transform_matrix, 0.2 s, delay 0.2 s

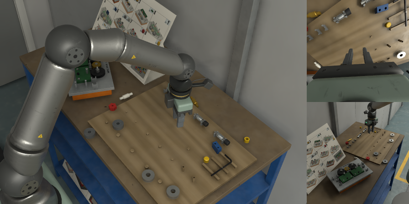R 548 -48 104, 0 0 -100, -37 -93 0, 30. Base. Camera -39 -680 1040, 43 56 -71, 80 -61 0
matrix: 0.929 -0.370 -0.004 0.548 -0.370 -0.929 -0.002 -0.048 -0.003 0.004 -1.000 0.104; gripper: 0.030
base: 0.000 0.000 0.000

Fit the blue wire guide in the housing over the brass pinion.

matrix: 0.969 0.247 -0.003 0.574 0.247 -0.969 -0.003 -0.092 -0.004 0.002 -1.000 0.100
